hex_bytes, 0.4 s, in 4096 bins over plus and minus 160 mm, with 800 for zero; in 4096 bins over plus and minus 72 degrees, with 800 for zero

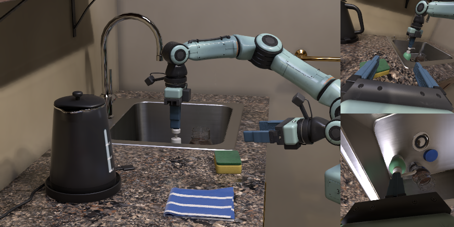R 16 514 1695, 0 100 0, 24 0 97, 0. L 230 457 1444, -84 17 51, 52 0 85, 94. Camera 716, 0 27 96, 100 0 0

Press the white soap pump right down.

7FD802914800800800FFF800800800800800800000
